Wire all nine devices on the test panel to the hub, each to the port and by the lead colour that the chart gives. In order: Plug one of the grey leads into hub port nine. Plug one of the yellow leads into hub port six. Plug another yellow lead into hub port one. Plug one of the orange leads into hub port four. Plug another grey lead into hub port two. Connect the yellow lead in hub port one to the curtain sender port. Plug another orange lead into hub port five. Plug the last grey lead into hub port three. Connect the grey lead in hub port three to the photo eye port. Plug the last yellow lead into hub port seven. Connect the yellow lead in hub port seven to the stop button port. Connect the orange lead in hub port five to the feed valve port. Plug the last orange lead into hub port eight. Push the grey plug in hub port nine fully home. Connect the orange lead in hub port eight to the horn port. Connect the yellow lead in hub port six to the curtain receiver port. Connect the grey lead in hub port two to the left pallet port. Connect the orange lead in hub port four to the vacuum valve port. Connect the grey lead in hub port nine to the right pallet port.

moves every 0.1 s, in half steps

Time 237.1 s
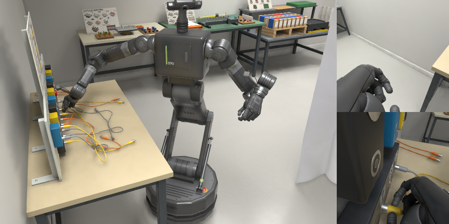C529 R337711637452586486472500596002t517536606i520562608m506545562r490543556l478542551e388648690 L578677548444582509517501598011t517472606i518433608m506457574r490460566l479461560e618685627

R504492499t498498501i500502500
R514472502t499497500i500502500
R532452499t500495501i500503500m500500501r500499501l500500501
R559440482500492500500t500494501i499502500m500499505r500498504l500498504 L500500497
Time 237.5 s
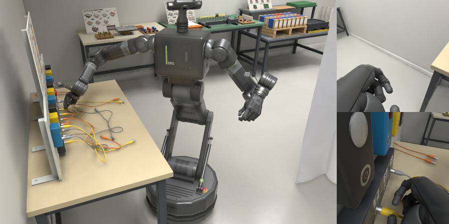C529 R340706638452586485472500596007t516533607i520565608m506545562r490543556l478542551e387645692 L578677548445583509518501598011t517472606i518433608m506457574r490460566l479461560e618685628

R582440460500480500500t501495501m500498507r500499503l500499503
R584448432501462502500t501497500i499500500m500498508r500499506l500499504
R574458411500448503500t501498499i499500500m500500506e498508484
R563468402500440503500m500501504r500500504l501498504e497510480
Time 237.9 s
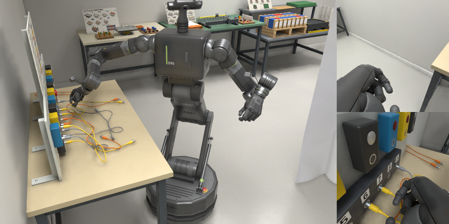C529 R358694623457586472445500583011t517528607i518566608m506543572r490541563l478540556e386644691 L579677548445583509518501598011t517472606i518433608m506457574r490460566l479461560e618685628

R558468403498438501500m500501503r500500502
R559464405497436502500r500500502l501499503 L499500498
R561458411497436502500
R566452417497436502500r500499501
